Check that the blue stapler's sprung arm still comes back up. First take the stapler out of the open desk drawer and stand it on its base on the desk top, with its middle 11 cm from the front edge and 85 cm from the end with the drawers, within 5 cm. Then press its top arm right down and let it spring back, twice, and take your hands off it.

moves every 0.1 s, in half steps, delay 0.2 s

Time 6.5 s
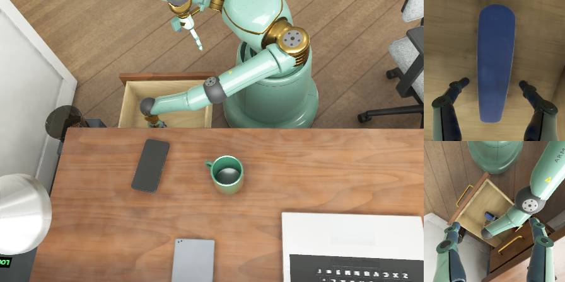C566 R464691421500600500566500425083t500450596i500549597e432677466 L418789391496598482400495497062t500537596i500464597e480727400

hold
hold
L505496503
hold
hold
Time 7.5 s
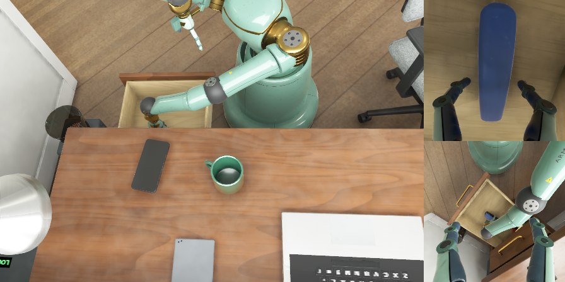C566 R464691421500600500566500425083t500450596i500549597e432677466 L418788392496598482400495497042t500526597i500473597e480726399

L504496501t500498500i500512500
Lt500498500i500505500
Lt500495500i500499500
Lt500492498i500512496
Lt500478491i500534482
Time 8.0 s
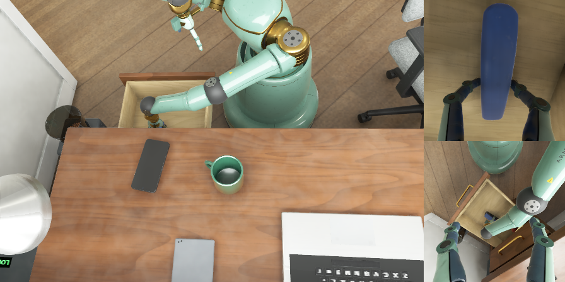C566 R464691421500600500566500425083t500450596i500549597e432677466 L419788392496598482400495497034t500523597i500478597e481726399

Lt500467481i500545462
Lt500465477i500545457
L503492503t500465476
L505476503
L507456502t500466477
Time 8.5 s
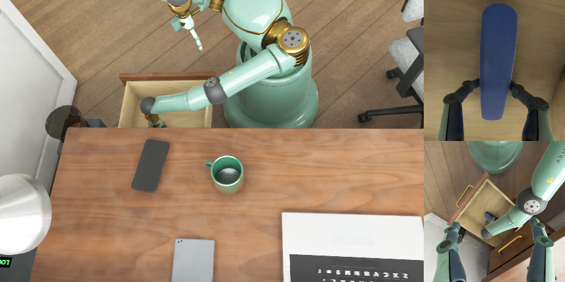C566 R464691421500600500566500425083t500450596i500549597e432677466 L418788392496598482400495497029t500520596i500480596e480726399

L510432505
L517410507
L535404509
L551408512
L564414514
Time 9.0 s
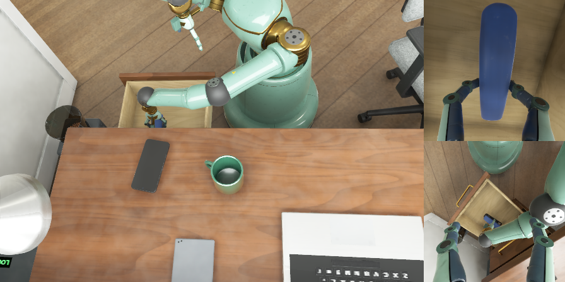C566 R464691421500600500566500425083t500450596i500549597e432677466 L422769393496598482400495497029t500520595i500480596e484712388

L569422517
L562438515
L548452511
L527472506
hold
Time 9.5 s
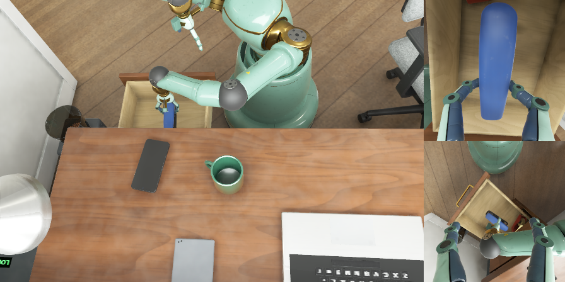C566 R464691421500600500566500425083t500450596i500549597e432677466 L438751397496598482400495497028t500520595i500480596e495698377

L503498501
hold
L503496501
R503492503 L503490503
R503478503498500501500e503484503 L503478503e501492504
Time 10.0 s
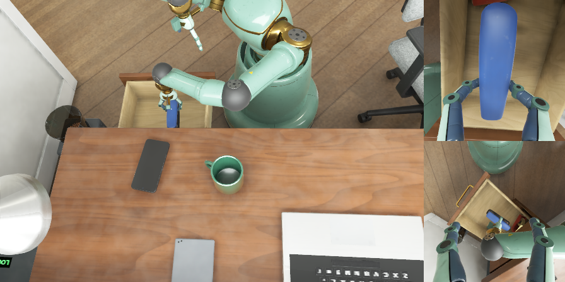C566 R464691421500600500566500425083t500450596i500549597e432677466 L439750397496598482400495497028t500520595i500480596e496698376

R505466503e506468504 L503464501e504482505
R505456503e508460506 L503452501e505472509
R503448501501500502500e511458502 L501446502e505468509
R503452501e509460501 L501452502e503470509
R503456501e508460504 L503454501499500503500e505468509
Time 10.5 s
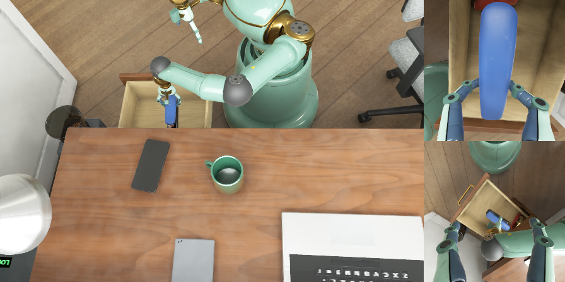C566 R465680422499600499566500425083t500450596i500549597e434668467 L439739398496598482400495497028t500520595i500480596e498691377

R501454502e508460504 L502452499e505464509
R501454502e508460504 L502452499500500500500e504464511
R502456499e508460504 L503456501e502466512
R502458499e508460504 L503456501e502466512
R503456501e508460504 L503454501e502464512
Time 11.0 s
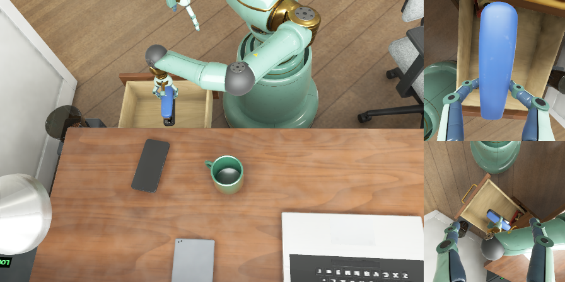C566 R465669422499600499566500425083t500450596i500549597e437656469 L439728398495598482400495497028t500520595i500480596e499681380

R503458501e505462503 L501456502e502464512
R502456499e507462502 L503456501e502464512
R500458500e507462502 L502458499e501466510
R501462502e505464503 L502460499e501470510
R500464500e503466503 L501462502e499470511
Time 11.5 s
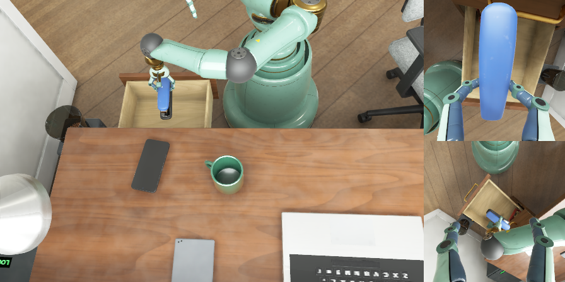C566 R465657421499600499566500425083t500450596i500549597e439644470 L439716397495598482400495497028t500520595i500480596e500670382

R502470499e503468503 L501468502e499472511
R502480499499500498500e501478502 L503480501502500499500e499484509
R500492500 L502492499
hold
hold
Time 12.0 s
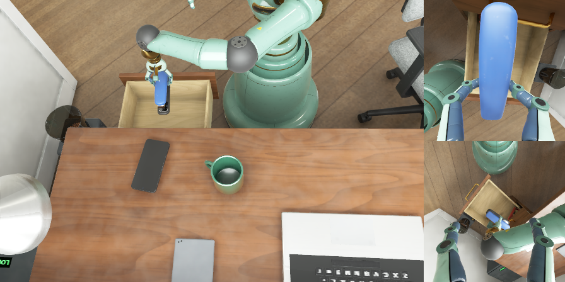C566 R464651421500600499566499425083t500450596i500549597e439637471 L439711397496598483400495497028t500520595i500480596e501665384

hold
hold
L526474495500502500500
L552450486
L569438481498504501500
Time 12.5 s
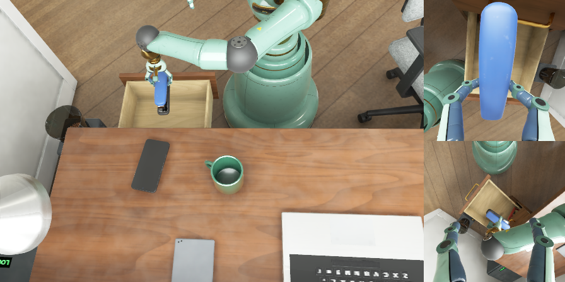C566 R464651421500600499566499425083t500450596i500549597e439637471 L442707397496598483400495497028t500520595i500480596e502664383

L578438476500506500500
L585442469500506500500
L588450466500506500500
L592458465500506500500
L593464462
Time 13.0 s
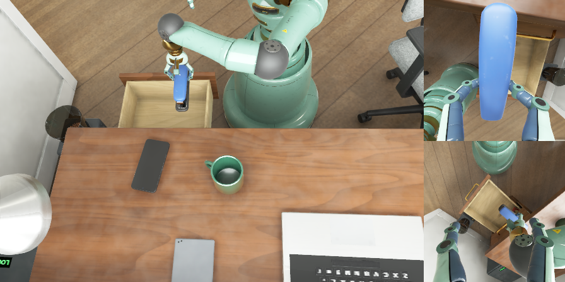C566 R464651421500600499566499425083t500450596i500549597e439637471 L462694390495598483400495502028t500520595i500480596e522656371

L592472460500504500500
L593478458499506498500
L593486456499506498500
L594492453500506500500t500467478i500545456
L594496453500506500500
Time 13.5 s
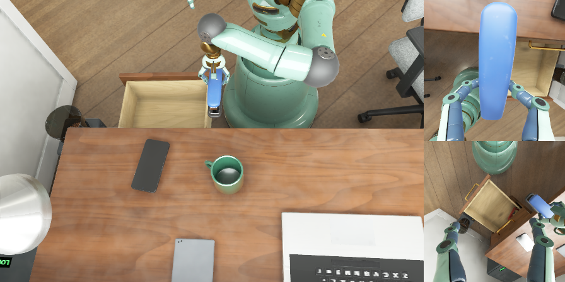C566 R464651421500600499566499425083t500450596i500549597e439637471 L488688378494598483400495507028t500519595i500480596e548657365

L593498451
L591500450500504500500
L591500450500506500500
L593502451
L591502452499504498500
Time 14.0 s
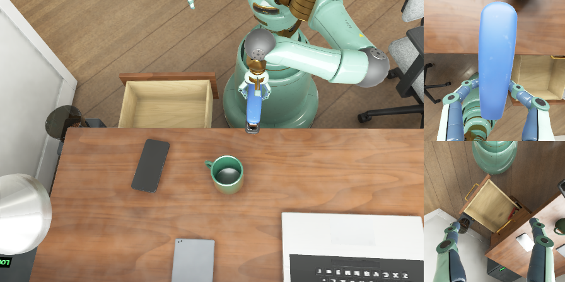C566 R464651421500600499566499425083t500450596i500549597e439637471 L516688363493598484401495512028t500519595i500480596e576664369

L590502453500506500500
L590500453498506501500
L592500454498504501500
L594500453499504498500
Re499502498 L593502451499506498500e532522533
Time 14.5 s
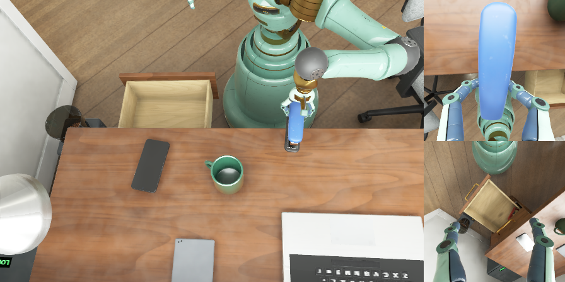C566 R464651421500600499566499425083t500450596i500549597e439637471 L541690350492598484401495516028t500519595i500480596e596671381

L591502450500506500500
L589504451500506500500
L590508453
L586520456498504501500
L577534459498504501500
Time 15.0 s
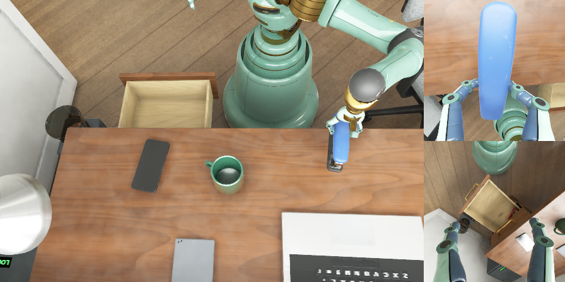C566 R464651421500600499566499425083t500450596i500549597e439637471 L564692337492598484402495520028t500519595i500480596e603675390

L556540473e505508509
L535538486
L517520494
hold
hold
